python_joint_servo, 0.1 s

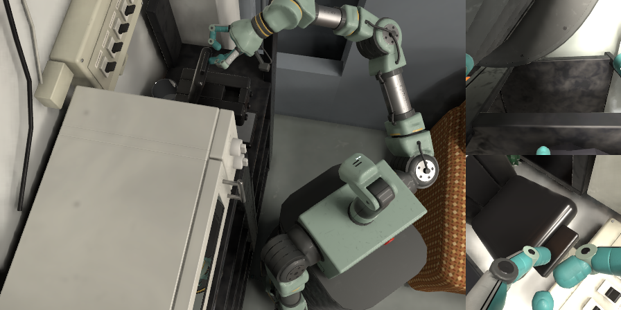R joints 118 18 -78 73 -79 70 151, 556 92 1491, 26 80 -53, 17 51 85, 9, tips 0 0 146, 16 9 109, -17 9 108. L joints -22 7 -11 48 3 -22 2, 49 242 469, 12 1 -99, -94 32 -11, 142, tips 0 82 147, 71 -41 147, -71 -41 147. Torso joints 490. Camera -36 332 2484, 32 -13 -94, -55 -83 -7
right.servo_j([2.052, 0.313, -1.355, 1.266, -1.380, 1.216, 2.638])
right.gripper.move(0.009)
right.move_thumb(0.000, 0.000, 0.146)
right.move_index(0.016, 0.009, 0.109)
right.move_middle(-0.017, 0.009, 0.108)
left.servo_j([-0.390, 0.114, -0.196, 0.844, 0.061, -0.376, 0.027])
left.gripper.move(0.142)
left.move_thumb(0.000, 0.082, 0.147)
left.move_index(0.071, -0.041, 0.147)
left.move_middle(-0.071, -0.041, 0.147)
torso.move(0.490)

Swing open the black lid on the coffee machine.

right.servo_j([2.054, 0.293, -1.358, 1.236, -1.384, 1.215, 2.629])
right.gripper.move(0.010)
right.move_middle(-0.017, 0.009, 0.109)
